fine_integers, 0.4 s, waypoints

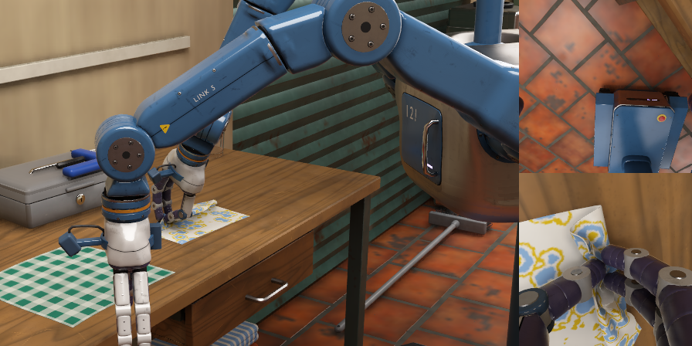R 553 -295 30, 27 -41 -87, 48 -73 49, 0, tips 0 -8 146, 12 5 147, -12 5 147. L 660 225 70, 0 0 -100, 0 -100 0, 126, tips 0 75 145, 12 -74 147, -12 -74 147. Camera 717 1200 567, -21 -93 -29, -98 22 1
55286,-29456,2957,25324,7572,1937,0,0,-803,14582,1152,485,14741,-1151,532,14722,66004,22458,7002,-31399,-13,-5,12610,0,7515,14544,1152,-7409,14653,-1151,-7409,14653

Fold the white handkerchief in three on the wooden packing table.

54864,-28385,3143,25531,7621,1865,51,0,169,14113,1152,-363,14359,-1151,-236,14382,66021,22524,7011,-31408,-13,-37,12610,0,7515,14544,1151,-7409,14652,-1152,-7409,14653
